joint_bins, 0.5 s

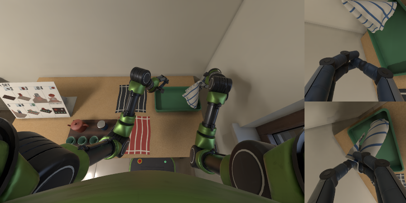R joints 11 4 127 -3 -67 -167, 576 -310 1057, 42 1 -91, -85 35 -39, 0, tips 0 -3 146, 12 3 147, -12 4 147. L joints -22 13 114 17 -108 -15, 569 -72 1062, 57 -69 -45, -40 25 -88, 0, tips 0 -1 139, 12 -1 143, -12 -1 143. Torso joints 667. Base. Camera 99 1 1655, 48 1 -88, 2 -100 0

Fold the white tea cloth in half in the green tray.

128 128 128 128 128 128 0 128 128 128 128 128 128 128 128 128 128 128 128 128 128 128 0 128 128 128 128 128 128 128 128 128 128 128 128 128
